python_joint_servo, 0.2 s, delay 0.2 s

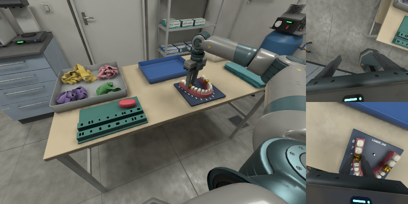R joints 84 69 -79 91 -92 95 16, 578 -535 61, 0 0 -100, 10 -99 0, 33. L joints 118 71 -86 116 113 -113 69, 440 421 264, 0 0 -100, 33 -94 0, 128. Torso joints 628. Base. Head -28 44. Camera 127 -38 517, 64 -33 -69, -46 -89 0
right.servo_j([1.463, 1.208, -1.373, 1.596, -1.610, 1.665, 0.281])
right.gripper.move(0.033)
left.servo_j([2.057, 1.247, -1.503, 2.030, 1.967, -1.967, 1.207])
left.gripper.move(0.128)
torso.move(0.628)
base.move(0.000, 0.000, 0.000)
head.move(-0.481, 0.764)

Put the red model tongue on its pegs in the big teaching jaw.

right.servo_j([1.479, 1.209, -1.365, 1.598, -1.603, 1.689, 0.274])
head.move(-0.480, 0.763)
